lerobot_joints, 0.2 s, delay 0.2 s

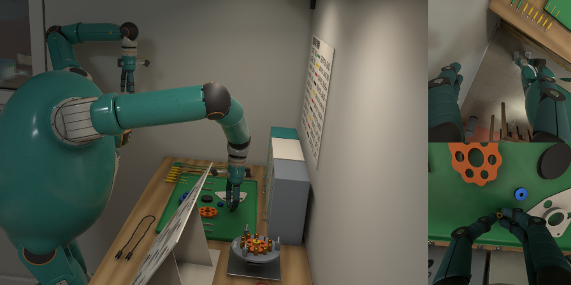R joints 111 45 -117 88 -69 52 157, 514 -133 31, 1 4 -100, 23 97 4, 5, tips 0 -13 146, 12 11 147, -12 7 147. L joints 85 123 -49 132 -55 96 -53, 253 375 299, 0 0 -100, 0 -100 0, 126, tips 0 75 145, 12 -74 147, -12 -74 147. Torso joints 469. Base. Camera -51 -1385 691, 34 89 -31, 94 -34 7
{"right_j1.pos": 110.9, "right_j2.pos": 44.7, "right_j3.pos": -117.0, "right_j4.pos": 87.7, "right_j5.pos": -68.8, "right_j6.pos": 51.8, "right_j7.pos": 157.5, "right_grip.pos": 4, "right_thumb_x.pos": 0.0, "right_thumb_y.pos": -13.0, "right_thumb_z.pos": 145.5, "right_index_x.pos": 11.5, "right_index_y.pos": 11.1, "right_index_z.pos": 147.0, "right_middle_x.pos": -11.5, "right_middle_y.pos": 6.6, "right_middle_z.pos": 146.7, "left_j1.pos": 85.5, "left_j2.pos": 123.0, "left_j3.pos": -48.9, "left_j4.pos": 132.1, "left_j5.pos": -55.2, "left_j6.pos": 95.8, "left_j7.pos": -53.1, "left_grip.pos": 100, "left_thumb_x.pos": 0.0, "left_thumb_y.pos": 75.1, "left_thumb_z.pos": 145.4, "left_index_x.pos": 11.5, "left_index_y.pos": -74.0, "left_index_z.pos": 146.6, "left_middle_x.pos": -11.5, "left_middle_y.pos": -74.0, "left_middle_z.pos": 146.6, "t1.pos": 468.6, "forward.pos": 0.0, "left.pos": 0.0, "turn_left.pos": 0.0}

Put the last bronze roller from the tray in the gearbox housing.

{"right_j1.pos": 113.6, "right_j2.pos": 47.6, "right_j3.pos": -116.6, "right_j4.pos": 90.8, "right_j5.pos": -68.1, "right_j6.pos": 53.1, "right_j7.pos": 158.7, "right_grip.pos": 0, "right_thumb_x.pos": 0.0, "right_thumb_y.pos": -5.0, "right_thumb_z.pos": 142.5, "right_index_x.pos": 11.5, "right_index_y.pos": 5.1, "right_index_z.pos": 145.0, "right_middle_x.pos": -11.5, "right_middle_y.pos": 3.6, "right_middle_z.pos": 144.7, "left_j1.pos": 85.5, "left_j2.pos": 123.0, "left_j3.pos": -48.9, "left_j4.pos": 132.2, "left_j5.pos": -55.2, "left_j6.pos": 95.8, "left_j7.pos": -53.1, "left_grip.pos": 100, "left_thumb_x.pos": 0.0, "left_thumb_y.pos": 75.1, "left_thumb_z.pos": 145.4, "left_index_x.pos": 11.5, "left_index_y.pos": -74.0, "left_index_z.pos": 146.6, "left_middle_x.pos": -11.5, "left_middle_y.pos": -74.0, "left_middle_z.pos": 146.6, "t1.pos": 468.6, "forward.pos": -0.1, "left.pos": -0.1, "turn_left.pos": 0.0}
